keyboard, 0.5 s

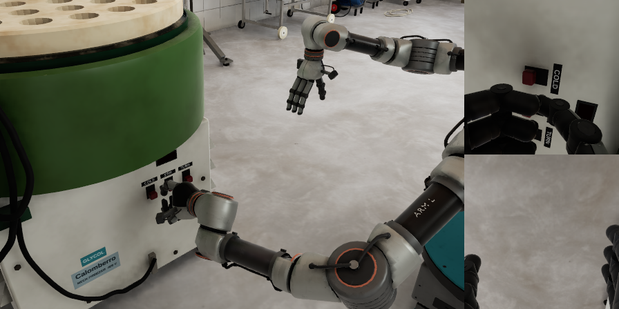R 254 547 1269, 0 100 0, -73 0 -68, 126, tips 0 -75 145, 23 74 147, 0 74 147, -23 74 147. L -174 640 883, -62 31 72, -21 -95 23, 0, tips 0 0 145, 23 -11 109, 0 -11 108, -23 -11 108. Camera 1020, 0 51 86, 100 0 0

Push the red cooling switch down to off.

L> d51 r10 s64
